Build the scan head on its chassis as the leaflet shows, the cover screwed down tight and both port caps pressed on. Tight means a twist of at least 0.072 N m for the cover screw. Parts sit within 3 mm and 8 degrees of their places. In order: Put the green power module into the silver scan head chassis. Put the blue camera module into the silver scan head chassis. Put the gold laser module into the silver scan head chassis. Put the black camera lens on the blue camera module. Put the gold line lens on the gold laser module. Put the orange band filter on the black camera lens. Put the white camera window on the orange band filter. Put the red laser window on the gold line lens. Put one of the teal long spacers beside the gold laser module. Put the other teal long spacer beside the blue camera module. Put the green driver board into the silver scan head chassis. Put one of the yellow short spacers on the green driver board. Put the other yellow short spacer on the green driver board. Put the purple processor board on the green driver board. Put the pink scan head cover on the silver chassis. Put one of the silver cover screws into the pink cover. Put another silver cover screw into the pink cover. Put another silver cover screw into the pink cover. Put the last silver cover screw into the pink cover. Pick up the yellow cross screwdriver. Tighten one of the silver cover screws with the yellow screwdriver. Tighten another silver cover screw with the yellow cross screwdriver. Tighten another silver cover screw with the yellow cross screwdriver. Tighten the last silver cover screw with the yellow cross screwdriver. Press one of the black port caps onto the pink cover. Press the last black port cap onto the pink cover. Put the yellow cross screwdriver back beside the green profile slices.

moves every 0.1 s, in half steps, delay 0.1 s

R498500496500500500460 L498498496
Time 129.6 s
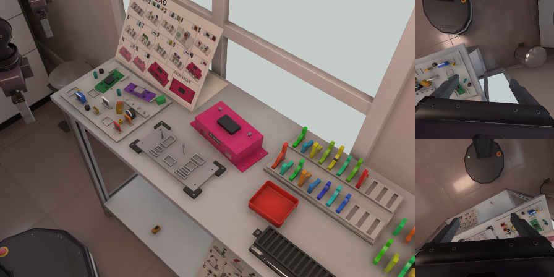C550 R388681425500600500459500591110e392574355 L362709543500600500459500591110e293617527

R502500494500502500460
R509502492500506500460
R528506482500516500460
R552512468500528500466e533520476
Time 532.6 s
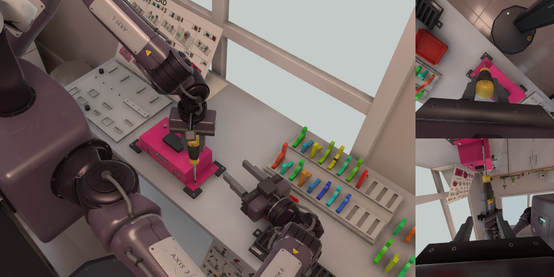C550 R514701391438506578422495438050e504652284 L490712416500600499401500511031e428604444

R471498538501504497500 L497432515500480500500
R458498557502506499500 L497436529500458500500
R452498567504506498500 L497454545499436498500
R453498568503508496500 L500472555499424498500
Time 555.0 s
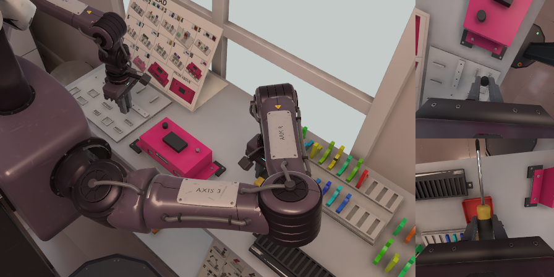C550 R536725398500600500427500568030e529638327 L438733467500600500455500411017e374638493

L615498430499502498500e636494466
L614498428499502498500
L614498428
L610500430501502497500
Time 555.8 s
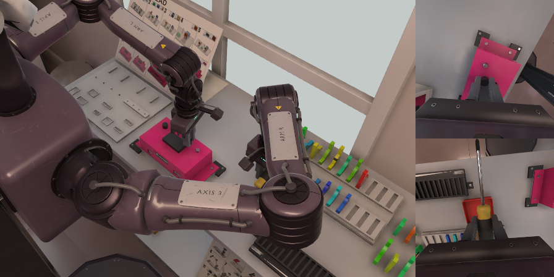C550 R536725398500600500427500568030e529638327 L487736437499600499453499412017e427640471

L507500496
hold
hold
hold
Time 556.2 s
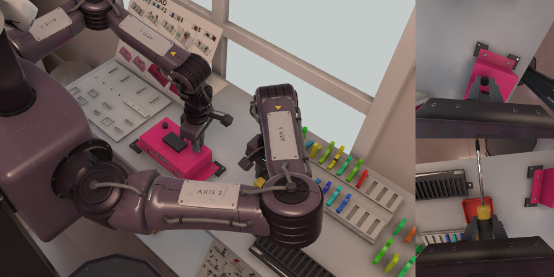C550 R536725398500600500427500568030e529638327 L491737435500600499453499412017e430641468

hold
hold
R496498500 L494500501
R494498501
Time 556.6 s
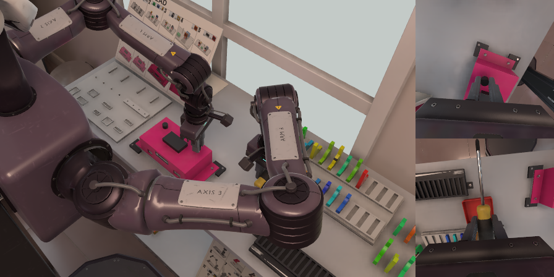C550 R536725398500600500427500568030e529638327 L492737435500600499453499412017e430641468

L494498501
hold
hold
hold
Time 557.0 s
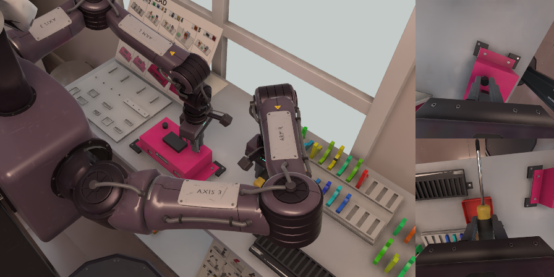C550 R536726398500600500427500568030e529638327 L491737435500600499453499412017e430641468

L496502502502500499500
L497504504
L498506501
L498506501
L496508500
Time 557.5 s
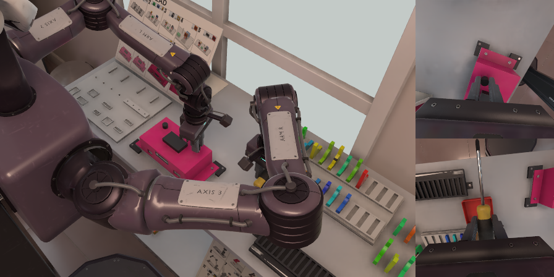C550 R536726398500600500427500568030e529638327 L491738435500600500453500412017e430641468

L497510499
L497510499
L497510499
L497510499
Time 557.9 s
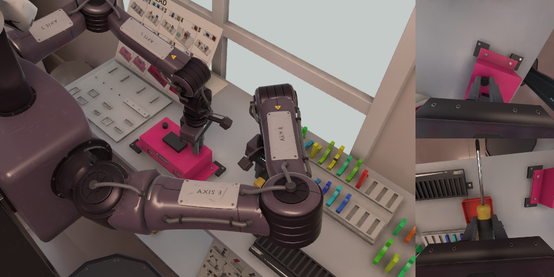C550 R536726398500600500427500568030e529638327 L491740435500600500453500412017e430642468

L497510499
R497498499
L498508501
hold
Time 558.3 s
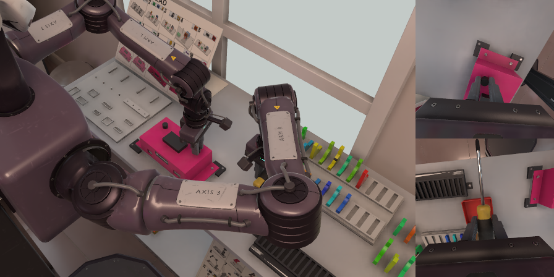C550 R536725398500600500427500568030e529638327 L491740435500600500453500412017e431643468

hold
hold
hold
R499498503
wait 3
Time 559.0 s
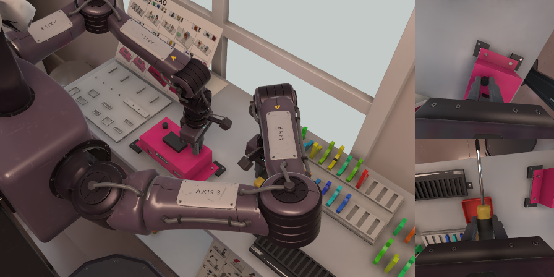C550 R536725398500600500427500568030e529638328 L491740435500600500453500412017e431643468

L498500501
L498494501
L498492501
hold
hold
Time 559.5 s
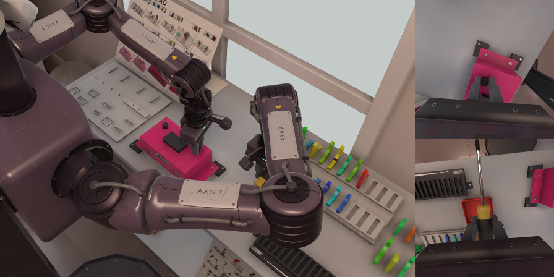C550 R536726399500600500427500568030e529638328 L491740435500600500452500412017e430643468

hold
hold
hold
R495498498
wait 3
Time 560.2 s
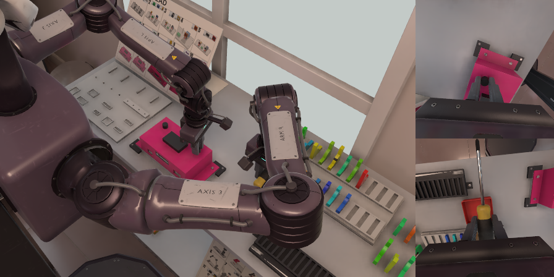C550 R536725398500600500427500568030e529638327 L491740435500600500453500412017e430643468

L497496499
L497498499502500499510
L497498499502500499507
hold
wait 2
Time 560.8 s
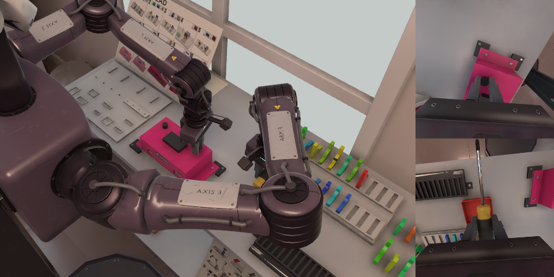C550 R536725398500600500427500568030e529638327 L491740435500600500453500412017e431643468

hold
hold
hold
R506498508e500484518 L496486500
R520498516e501478531 L494466501
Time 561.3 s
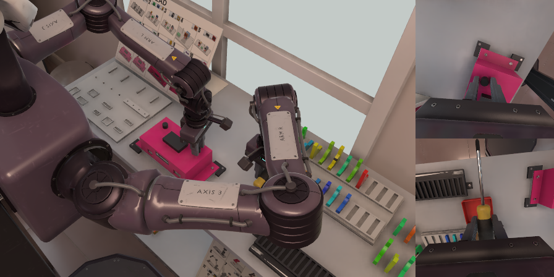C550 R536725398500600500427500568030e529638327 L491740435501600500453501412024e431643468

R543496534e503484548 L488432507e486448503
R561498547e505492565 L474404516e470418507
R570498555e503496578 L446388535e441402520
R571500557e499500582 L419392552e413414537
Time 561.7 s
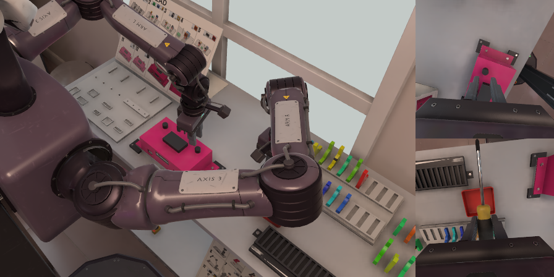C550 R545726405500600500427500568030e529635336 L489727437501600501453501412024e426631469

R569500556 L405418560e400436542
R565498554 L406448557e407448529
R550498539 L430474542e432468518
R529498521 L458492523
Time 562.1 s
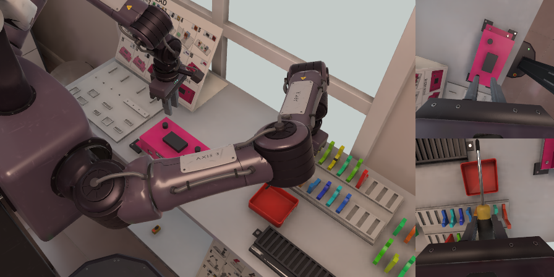C550 R561726418500600500427500568030e529635354 L471709449501600501453501412024e405615478

R514500506 L481500508
hold
hold
R495496498
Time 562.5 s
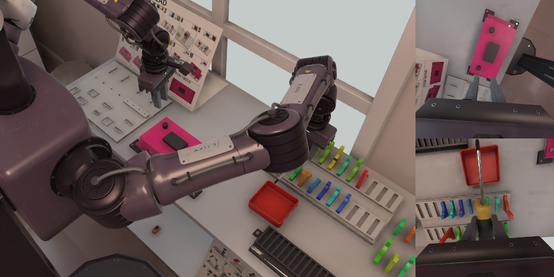C550 R566726421500600500427500568030e528636359 L466708452501600500453501412024e400614479

hold
hold
L494500501
hold
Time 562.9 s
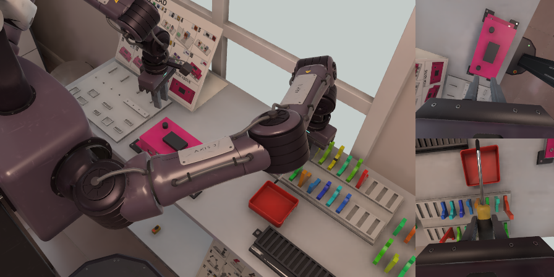C550 R566726421500600500427500568030e528636359 L466708452501600500453501412024e400614479

hold
R495496498
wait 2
B500498500
B500493500
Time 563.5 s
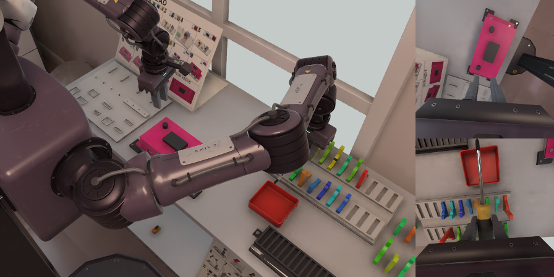C550 R565726421500600500427500568030e528636359 L466708452501600500453501412024e400614479

B500485500
B500477500
L503498494 B500470500
B500463500
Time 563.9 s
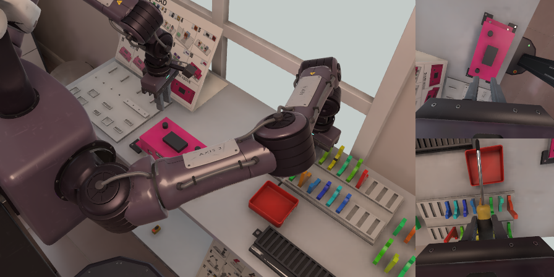C550 R569726418501600500427501568030e532636355 L469708449501600500453501412024e404614475

B500457499
B500452499
B500447500
B500444500
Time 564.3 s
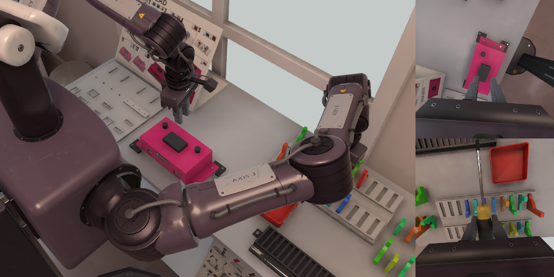C550 R583726404500600500427500569030e545636342 L483708436501600500452501412024e418614463

B499442500
B499441499
B500440499
B500441500
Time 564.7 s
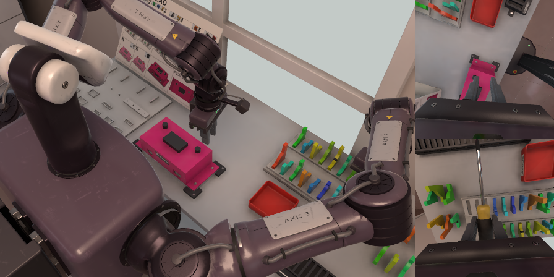C550 R601726386500600500427500569030e563636324 L502708418501600500452501412024e436614445

B500443500
B500446500
B500450500
B500454500
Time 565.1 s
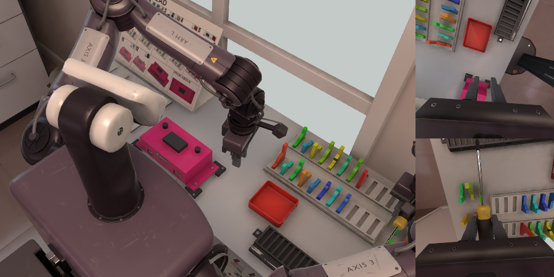C550 R620726368500600500427500569030e582636307 L520708400500600501452501412024e454614428

B500459499
B500466499
B500474500
B500481500
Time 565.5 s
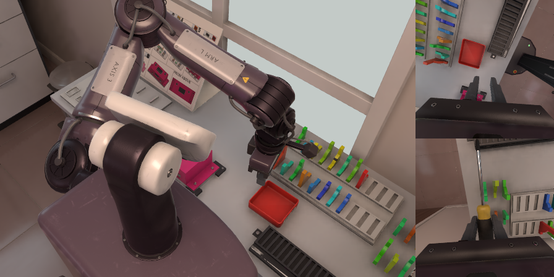C550 R633726355500600500427500569030e595636294 L534708387500600501452501412024e467614415

B500488500
hold
hold
R496498500 B500500500
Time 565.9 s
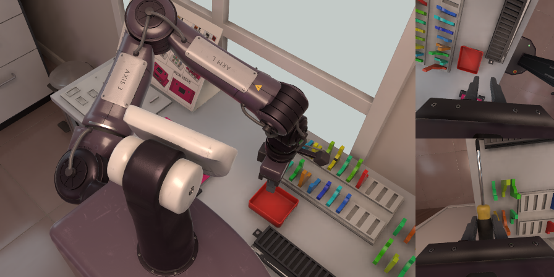C550 R637726352500600500427500569030e599636290 L538708384500600501452501412024e471614411

R500504500
R505516497
R504536495
R499554498
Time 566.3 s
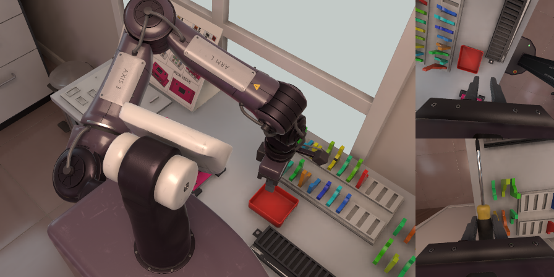C550 R638728352500600500427500569030e599637291 L537708384501600500452501412024e472614411

R496562500500500500500
R494564501
R496566500
R496566497
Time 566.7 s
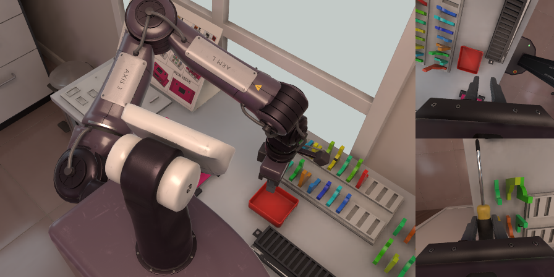C550 R638741352500600500427500569030e600644293 L538708384501600500452501412024e472614411

R496564497
R497556499
R497538499
R497520499
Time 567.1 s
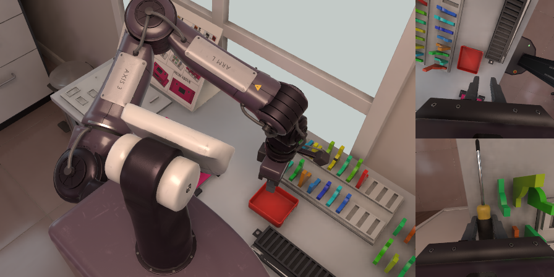C550 R638756352500600500427500569030e599653296 L538708384501600500452501412024e472614411

R495510498e495506516
R495506498
hold
hold
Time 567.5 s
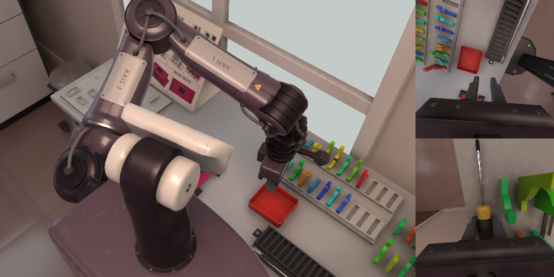C550 R638760352500600500427500569030e598654298 L538708384501600500452501412024e472614411

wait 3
R498498496
hold
hold
R496496497
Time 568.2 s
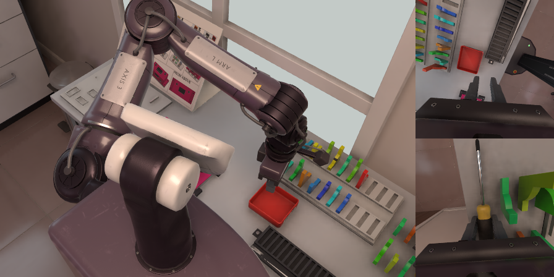C550 R638760352500600500427500569030e598655298 L538708384501600500452501412024e472614411

hold
R496496497500500500515
hold
hold
R496498500
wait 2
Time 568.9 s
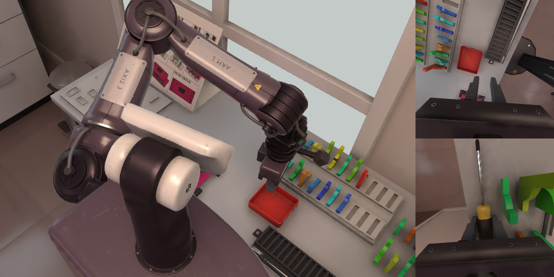C550 R638760352500600500427500569037e598654298 L538708384501600500452501412024e472614411

R496496497
R496486497
R497470499
R497444499
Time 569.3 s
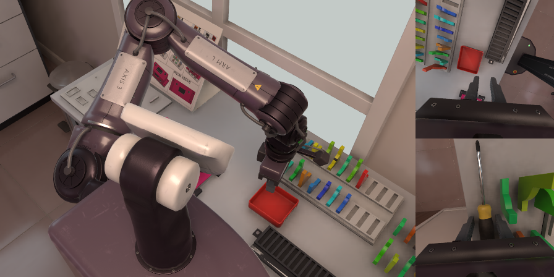C550 R638759352500600500427500569045e598654297 L538708384501600500452501412024e472614411

R496422497
R495410498
R495408498
R495408496e496454497
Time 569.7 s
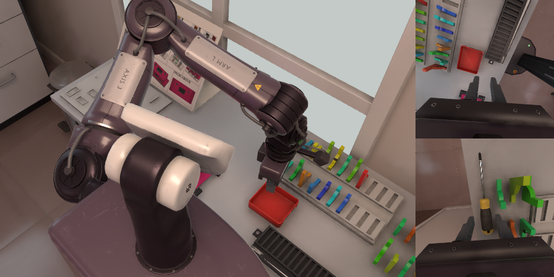C550 R638744352500600500427500569045e600646293 L538708384501600500452501412024e472614411

R490412494e494452494
R475426479
R459448458
R447472444
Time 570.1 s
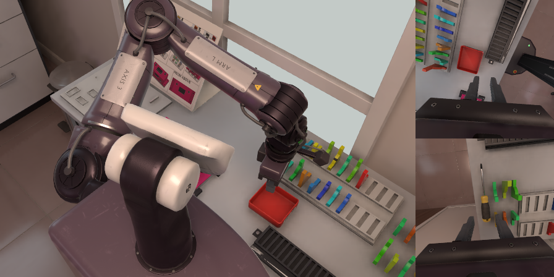C550 R636726350500600500427500569045e600635287 L538708384500600500452501412024e472614411

R443490440
R455498454
R472500474
R486498491
